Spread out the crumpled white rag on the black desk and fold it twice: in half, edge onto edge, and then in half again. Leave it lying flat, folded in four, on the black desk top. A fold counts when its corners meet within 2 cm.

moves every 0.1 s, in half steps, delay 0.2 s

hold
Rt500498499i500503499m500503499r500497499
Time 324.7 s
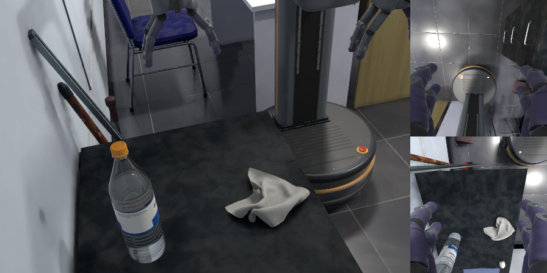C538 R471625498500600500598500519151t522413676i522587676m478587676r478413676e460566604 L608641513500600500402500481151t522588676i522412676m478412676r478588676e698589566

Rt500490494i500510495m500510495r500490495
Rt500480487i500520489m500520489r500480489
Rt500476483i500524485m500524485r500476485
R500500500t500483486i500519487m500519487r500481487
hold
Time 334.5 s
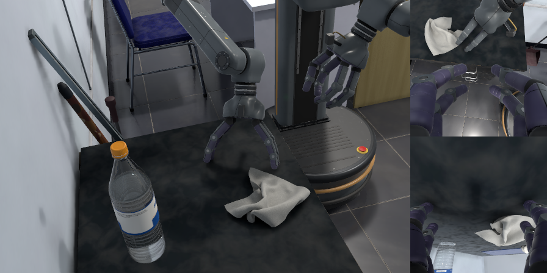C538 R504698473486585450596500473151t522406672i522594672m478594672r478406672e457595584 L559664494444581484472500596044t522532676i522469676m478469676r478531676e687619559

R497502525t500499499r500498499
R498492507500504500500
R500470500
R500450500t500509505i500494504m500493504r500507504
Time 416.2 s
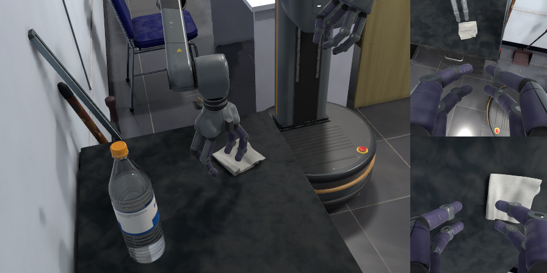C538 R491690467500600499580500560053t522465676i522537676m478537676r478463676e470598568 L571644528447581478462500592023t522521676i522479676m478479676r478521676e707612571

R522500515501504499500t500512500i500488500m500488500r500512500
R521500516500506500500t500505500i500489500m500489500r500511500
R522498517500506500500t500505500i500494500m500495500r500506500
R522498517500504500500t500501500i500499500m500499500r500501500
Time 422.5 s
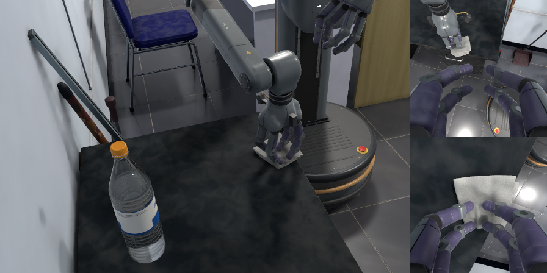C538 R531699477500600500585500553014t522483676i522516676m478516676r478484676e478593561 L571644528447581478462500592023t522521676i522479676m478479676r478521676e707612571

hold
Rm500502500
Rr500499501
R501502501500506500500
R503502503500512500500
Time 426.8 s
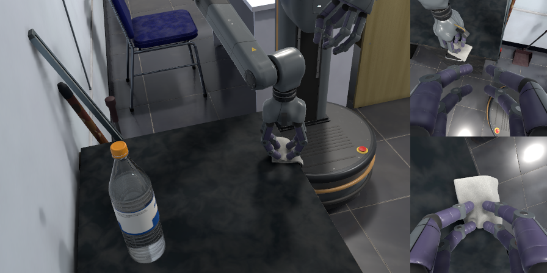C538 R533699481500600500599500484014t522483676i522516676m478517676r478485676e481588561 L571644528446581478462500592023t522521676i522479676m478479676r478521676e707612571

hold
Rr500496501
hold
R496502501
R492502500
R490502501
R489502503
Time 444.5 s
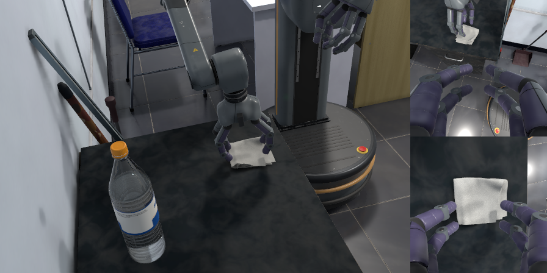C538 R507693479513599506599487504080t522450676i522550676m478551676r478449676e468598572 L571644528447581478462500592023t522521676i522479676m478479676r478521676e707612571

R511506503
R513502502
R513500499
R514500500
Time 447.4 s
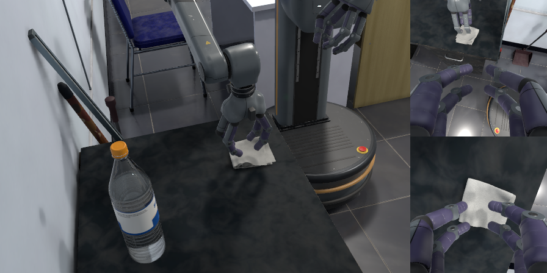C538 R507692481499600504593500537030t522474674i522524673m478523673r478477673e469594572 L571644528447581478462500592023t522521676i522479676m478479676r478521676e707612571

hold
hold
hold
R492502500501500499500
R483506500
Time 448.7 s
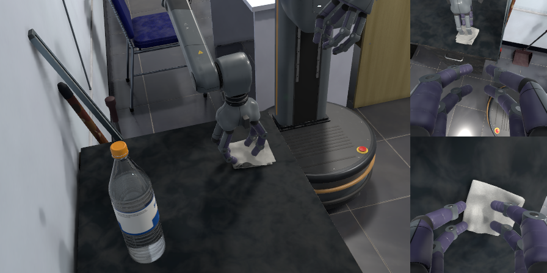C538 R505696481502600506593496537044t522468676i522532676m478532676r478468676e468596571 L571644528447581478462500592023t522521676i522479676m478479676r478521676e707612571

R508506500498500504500
R504510502497500506500
R501510501498500504500
R501506501
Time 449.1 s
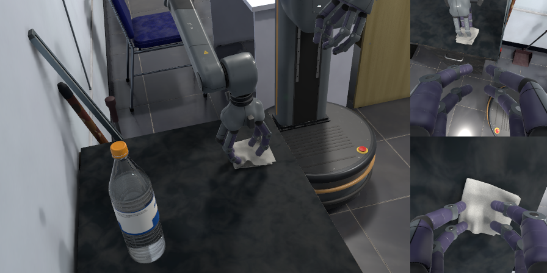C538 R507697481500600505593498537044t522468676i522532676m478532676r478468676e470595570 L571644528447581478462500592023t522521676i522479676m478479676r478521676e707612571

R500504500499500501500
Rt500497500i500503500m500503500r500497500
R501502501r500496500
R504502502t500496500i500504500m500505500r500494500
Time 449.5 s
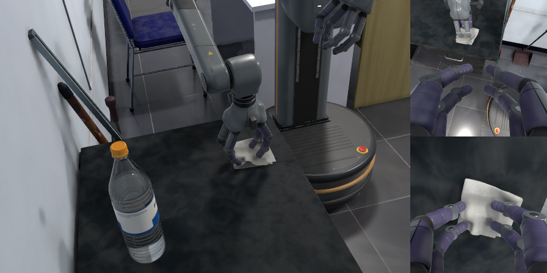C538 R507699481498600504593500537044t522468676i522532676m478532676r478468676e470595570 L571644528447581478462500592023t522521676i522479676m478479676r478521676e707612571

R504502502i500503500m500505500r500494500
R506502503r500495500
Rm500504500r500496500
hold
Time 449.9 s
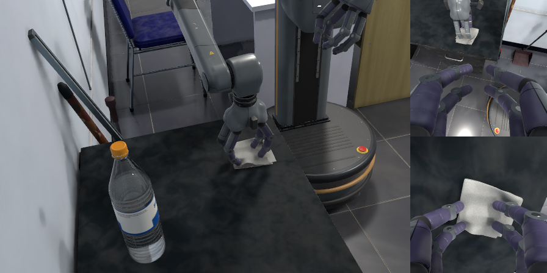C538 R508699481498600504593500537052t522464676i522536676m478536676r478463676e470595570 L571644528447581478462500592023t522521676i522479676m478479676r478521676e707612571

hold
Rr500499501
Rm500501500r500500501
R500500500501500499500
Rt500497500i500503500m500503500r500497501
R501502501
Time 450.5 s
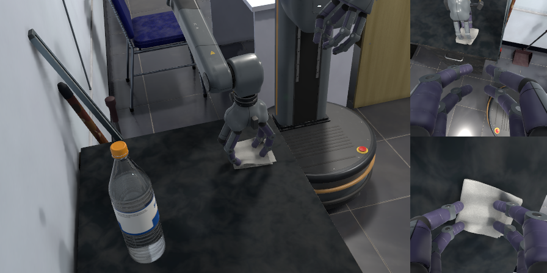C538 R508699482498600504593500537053t522464676i522536676m478538676r478462676e470595570 L571644528447581478462500592023t522521676i522479676m478479676r478521676e707612571

R504502502m500501500
hold
hold
Rr500499500
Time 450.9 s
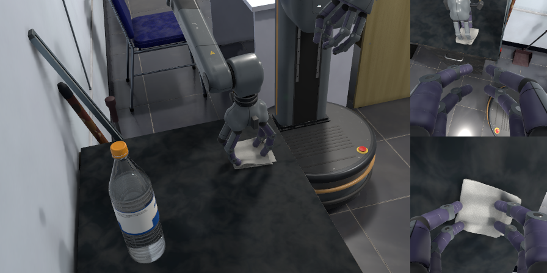C538 R509698482498600504593500537058t522461676i522538676m478539676r478460676e470595570 L571644528447581478462500592023t522521676i522479676m478479676r478521676e707612571

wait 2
R501498501498500507500m500500501e501498499
R503494503494500514500r500499500
R504492502495500513500r500501500
R503488500498500507500
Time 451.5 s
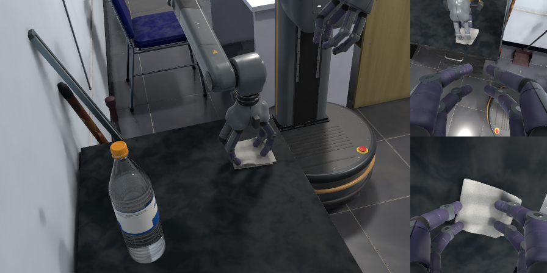C538 R509698482495600503593504537058t522461676i522539676m478539676r478460676e470595570 L571644528447581478462500592023t522521676i522479676m478479676r478521676e707612571

R500480500501500499500
R499474499502500493500
R499468499502500493500m500500499
R500468500503500494500
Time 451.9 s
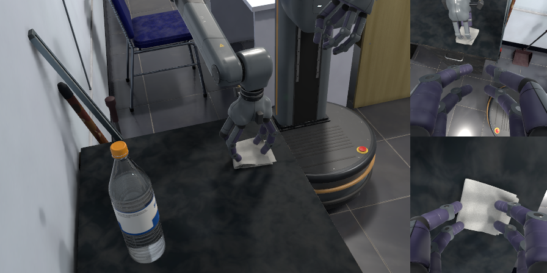C538 R509695482492600502593507537058t522461676i522539676m478539677r478461676e471592570 L571644528447581478462500592023t522521676i522479676m478479676r478521676e707612571

R500480500
R500494500501500499500
hold
hold
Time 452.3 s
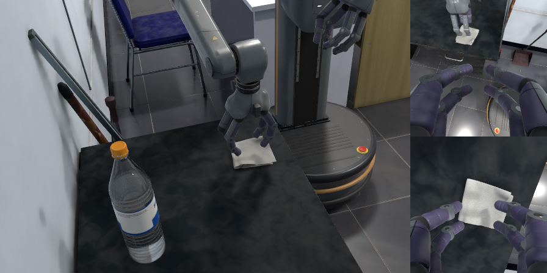C538 R509690482496600503593503537058t522461676i522539676m478539676r478461676e470592572 L571644528446581478462500592023t522521676i522479676m478479676r478521676e707612571

R506502500501496501500t500504500i500496500m500496500r500505500
R513504499503492503500t500512500i500488500m500489500r500512500
R516506499503492503500m500488500r500512500
R516504499503492503500t500512500i500488500m500488500r500513500
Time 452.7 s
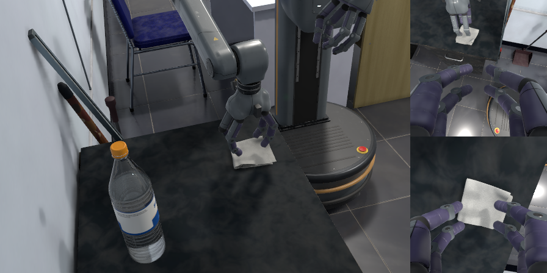C538 R510690482495600504592503539054t522463676i522537676m478537676r478463676e470592571 L571644528447581478462500592023t522521676i522479676m478479676r478521676e707612571

R514504500504490504500t500512500i500488500m500489500r500513500
R513504499504490504500t500512500i500488500m500489500r500512499
R516506499503490503500t500505500i500495500m500494500r500506499
R516506499503492503500t500503500i500495500m500495500r500504500
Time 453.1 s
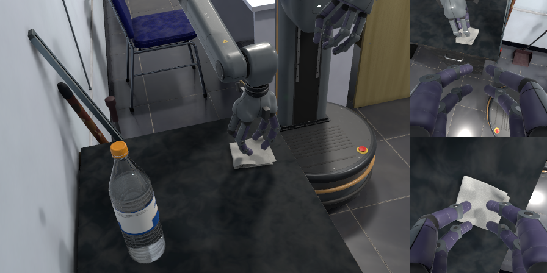C538 R513691482491599507589504546018t522482676i522520676m478521676r478481676e475590567 L571644528447581478462500592023t522521676i522479676m478479676r478521676e707612571

R514504500503492503500t500502499i500497499m500497499r500503499
R514504500503490503500t500508497i500488496m500489496r500512496
R516504499503490503500t500502499i500497499m500497499r500503499
R514504497503492503500t500506498i500490497m500490497r500509497
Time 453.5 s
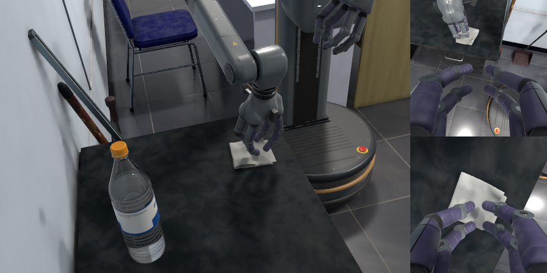C538 R516693481489599509585505552007t522487675i522513675m478514674r478487675e478589563 L571644528447581478462500592023t522521676i522479676m478479676r478521676e707612571

R513504499503492503500t500496502i500505502m500504502r500495502
R514504500503490503500
R511506500503492503500
R508510500501494501500m500502501r500497501
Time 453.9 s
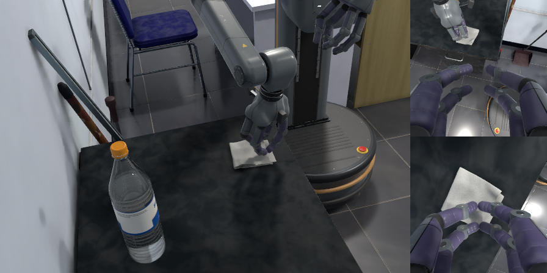C538 R519694481486598510581506558006t522487675i522512675m478512675r478488675e481588560 L571644528447581478462500592023t522521676i522479676m478479676r478521676e707612571

R506512500
R501516501
R500516500
R500516500
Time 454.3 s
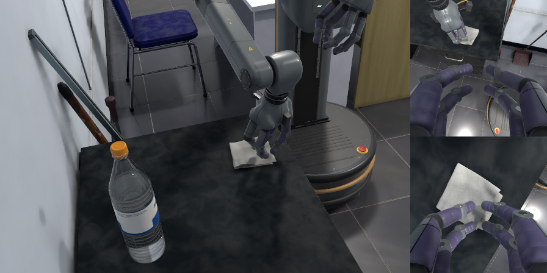C538 R520696481485598510579506560010t522485676i522514675m478515676r478486676e483588559 L571644528447581478462500592023t522521676i522479676m478479676r478521676e707612571

hold
R499502501
hold
R500502500r500499501
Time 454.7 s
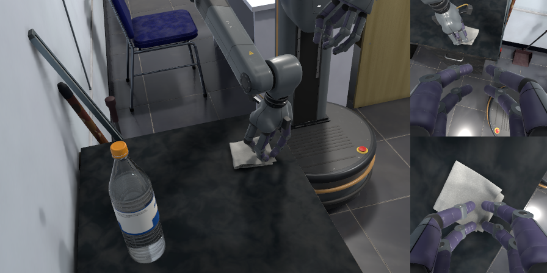C538 R520698481485598510580506560010t522485676i522515675m478514676r478486675e483589558 L571644528447581478462500592023t522521676i522479676m478479676r478521676e707612571

Rt500504500i500497500m500497500r500503501
R503502503498500504500t500505500i500496500m500496500
R506502506497500506500t500505500i500496500m500496500r500504500
R506502506t500505500i500496500m500496500r500505500
Rt500505500i500496500m500496500r500505500
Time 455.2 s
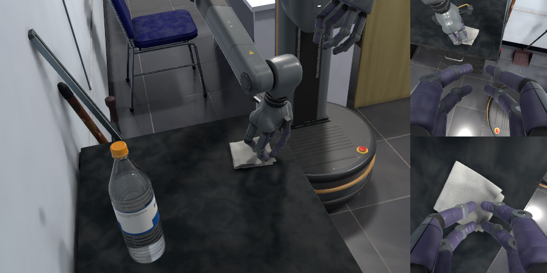C538 R520698481484598509580507560005t522489676i522513676m478513676r478487676e483588558 L571644528447581478462500592023t522521676i522479676m478479676r478521676e707612571

Rt500505500i500496500m500495500r500505500
Rt500505500i500495500m500495500r500505500
Rt500505500i500494500m500495500r500506500
R501504501i500493499m500494499r500506499
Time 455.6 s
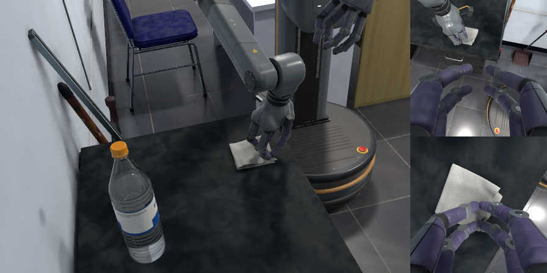C538 R521698482482598509579509560000t522493676i522510676m478509676r478491676e484588558 L571644528447581478462500592023t522521676i522479676m478479676r478521676e707612571

Rt500505498i500494498m500496499r500504499
Rt500514493i500482491m500484492r500517492
Rt500524487i500467481m500469482r500532482
Rt500534478i500453467m500455468r500545468
Rt500535476i500451464m500453465r500547465
Rr500547465
Rt500534477
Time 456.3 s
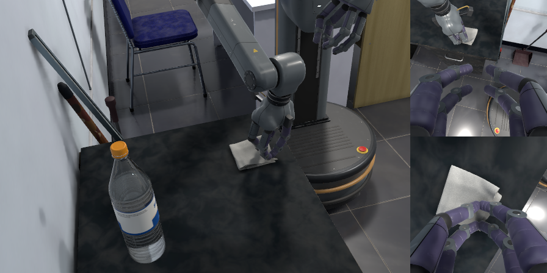C538 R521698482482598508579509560000t522497676i522509677m478506676r478494676e484588558 L571644528447581478462500592023t522521676i522479676m478479676r478521676e707612571

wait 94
R500500500t500532478i500453466m500455467r500545467
R500496500t500522486i500464478m500467479r500534479
R501490501t500499496i500492493m500494494r500506494
R500484503t500496499i500499498m500501499r500499499
R496478504t500489500i500509500m500510500r500490500
R493476507t500494501i500505501m500506501r500495501
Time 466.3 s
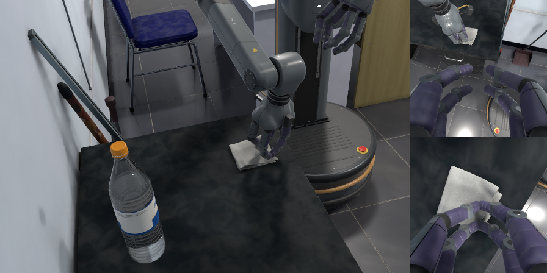C538 R521697482482598509579509560000t522493675i522508675m478507675r478493675e483587559 L571644528447581478462500592023t522521676i522479676m478479676r478521676e707612571

R488474514t500488500i500512500m500512500r500488500e483498519
R487474518t500492500e478500524
R491484514i500507500r500493500
hold
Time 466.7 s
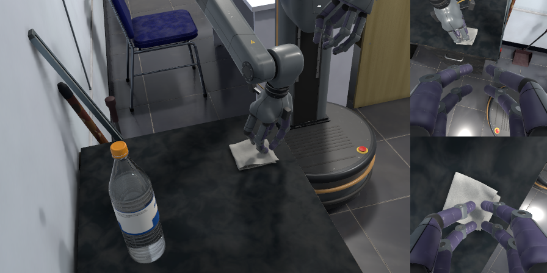C538 R519691484482598509579509560016t522482676i522517676m478517676r478483676e480586563 L571644528446581478462500592023t522521676i522479676m478479676r478521676e707612571

hold
hold
hold
hold
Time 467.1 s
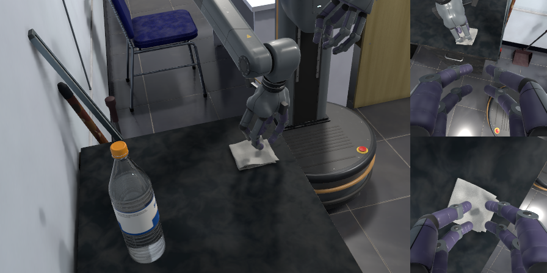C538 R519690485482598509579509560024t522478676i522521676m478521676r478479676e479586564 L571644528447581478462500592023t522521676i522479676m478479676r478521676e707612571

R503500500500514500500t500496500i500504500m500505500r500495500
R506500500499530499500
R507502499499534499500
R506502500497534500500r500499500
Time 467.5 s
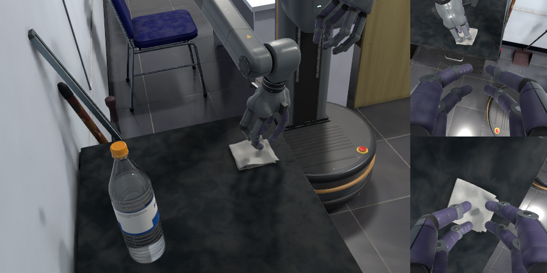C538 R519690485483598510584509554028t522476676i522523676m478523676r478476676e480586564 L571644528447581478462500592023t522521676i522479676m478479676r478521676e707612571

R507500502497534500500
R508500500499534499500
R507500499499534499500
R506502500499534499500
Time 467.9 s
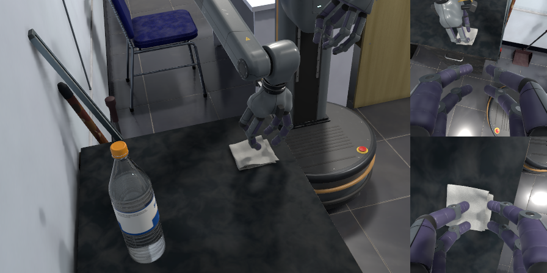C538 R521690485487598512595509530031t522475676i522525676m478526676r478474676e481585563 L571644528447581478462500592023t522521676i522479676m478479676r478521676e707612571

R507500502499534499500e494506500
R507500502499534499500
R506502500499534499500
R506500500499534499500
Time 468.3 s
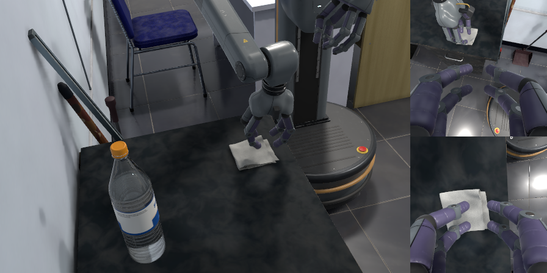C538 R522690485491599514600509504031t522475676i522525676m478526676r478474676e481586562 L571644528447581478462500592023t522521676i522479676m478479676r478521676e707612571

R507500502499534499500
R507500502499534499500
R506502500499534499500
R507500502499534499500
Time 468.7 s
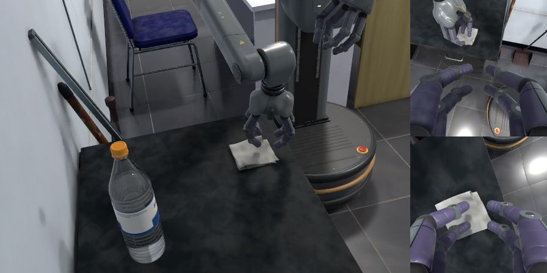C538 R524691486495599515598508480031t522475676i522525676m478526676r478474676e481585563 L571644528447581478462500592023t522521676i522479676m478479676r478521676e707612571

R507500502499532499500
R507500502497532497500
R506500500496534498500
R506500500497534500500
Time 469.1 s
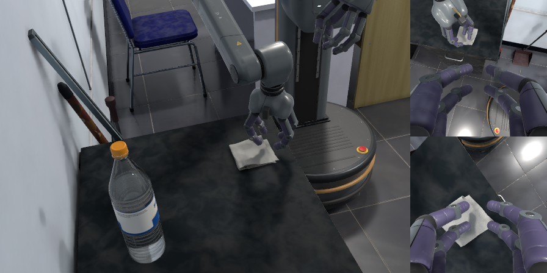C538 R526691486501599514588506453032t522474676i522525676m478526676r478474676e480585564 L571644528447581478462500592023t522521676i522479676m478479676r478521676e707612571

R507502502499534499500e494502506
R507502502499534499500
R507502502499532499500
R506504500499526499500
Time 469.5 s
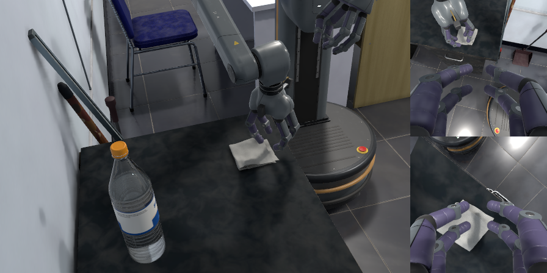C538 R527691486504599512575505434032t522474676i522525676m478526676r478474676e479584565 L571644528447581478462500592023t522521676i522479676m478479676r478521676e707612571

R503512500500516500500
R501518501
R500520500
R500520500
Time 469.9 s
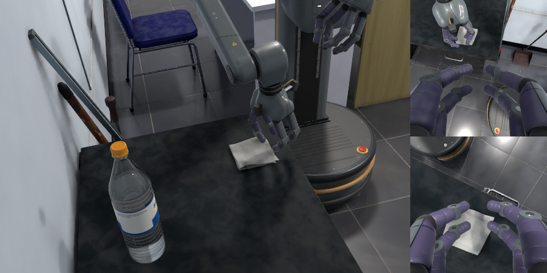C538 R528692486507599510560504420032t522474676i522525676m478526676r478474676e479584565 L571644528447581478462500592023t522521676i522479676m478479676r478521676e707612571

R500520500
R500520500
R500512500
hold
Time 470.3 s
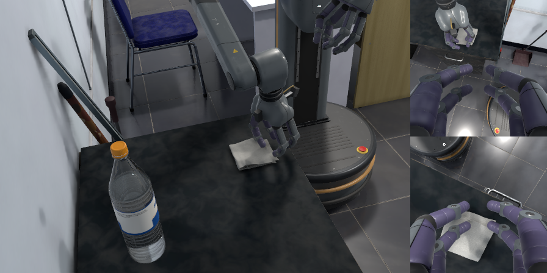C538 R528698486507599511560504420032t522474676i522525676m478526676r478474676e480586563 L571644528447581478462500592023t522521676i522479676m478479676r478521676e707612571

hold
hold
R500502503499506499500t500498500i500502500m500502500r500498500
R501502504499510499500t500496500i500504500m500504501r500495500
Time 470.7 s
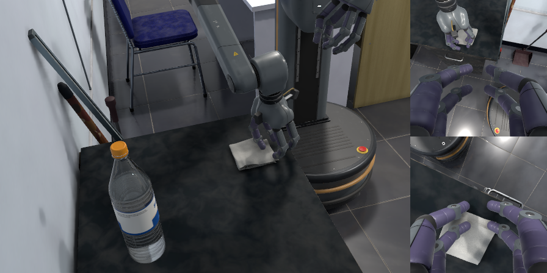C538 R528699486507599510560504420032t522474676i522525676m478526675r478474676e480586563 L571644528447581478462500592023t522521676i522479676m478479676r478521676e707612571

R501502504499510499500m500505501
R501502504499510499500r500494501
Rm500504501
R499502501501502499500
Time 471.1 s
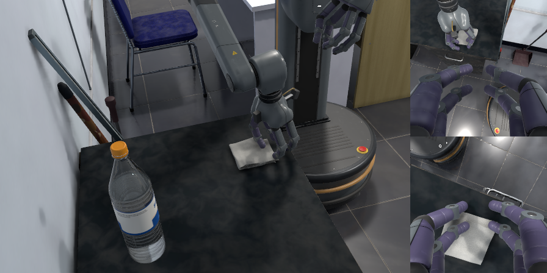C538 R529699486508599508554503416039t522471676i522529676m478529676r478471675e479585565 L571644528447581478462500592023t522521676i522479676m478479676r478521676e707612571

hold
hold
R500496500r500497501e496504501
R500488503e494502506
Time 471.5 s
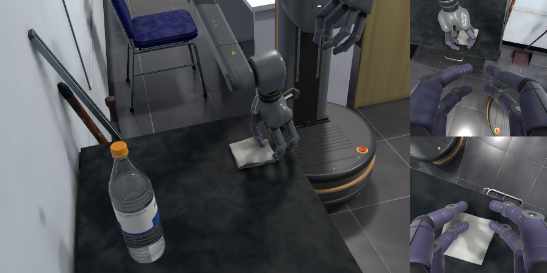C538 R528698486509599509553503415039t522471676i522529676m478529676r478470676e479585565 L571644528447581478462500592023t522521676i522479676m478479676r478521676e707612571

R498476504m500501500e494496511
R498464507m500499499r500501500e493490515
R494462520m500498499r500502499e485490525
R487468532e477494536
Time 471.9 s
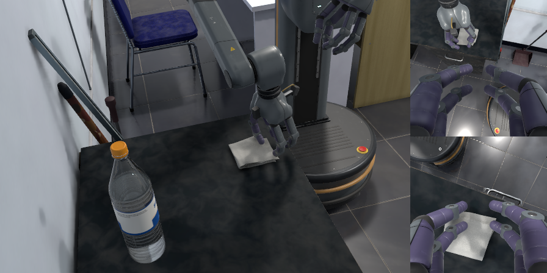C538 R528695487509599509553503415039t522471676i522529676m478531677r478468676e478585566 L571644528447581478462500592023t522521676i522479676m478479676r478521676e707612571

R481478541e471500542
R481488541r500501500e472502538
R491494525e484502521
R497498508e497500506
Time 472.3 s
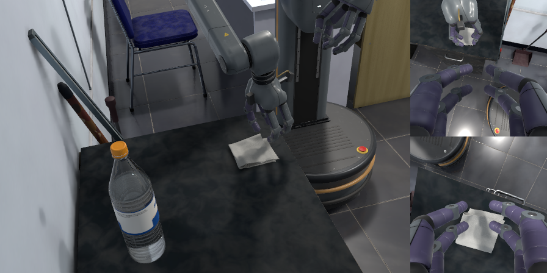C538 R525689495509599508553502415039t522471676i522529676m478530676r478470676e471584577 L571644528446581478462500592023t522521676i522479676m478479676r478521676e707612571

Re503500497
hold
R501500499500504500500t500498500i500502500m500501500r500498500
R506502492500514497500
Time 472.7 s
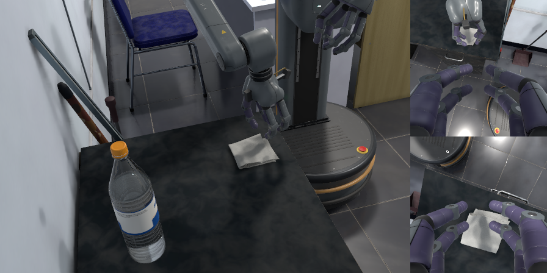C538 R524688496509599509553503415039t522471676i522529676m478530676r478470676e470584577 L571644528447581478462500592023t522521676i522479676m478479676r478521676e707612571

R510504485499526496500e526470492
R509506480499532496500m500501500e553436488
R508504479499532493500e563430487
R508504479497532491500e561440489
